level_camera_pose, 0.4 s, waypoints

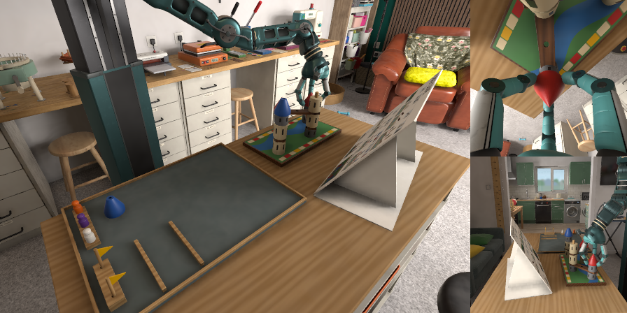R 280 366 922, 0 100 0, -74 0 67, 42, tips 0 -29 152, 27 15 152, -24 14 152. Base. Camera 470, -1 56 83, 100 2 0
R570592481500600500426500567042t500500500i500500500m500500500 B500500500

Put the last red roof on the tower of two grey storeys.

R570592481500600500426500567041t500499500i501500500m499500500
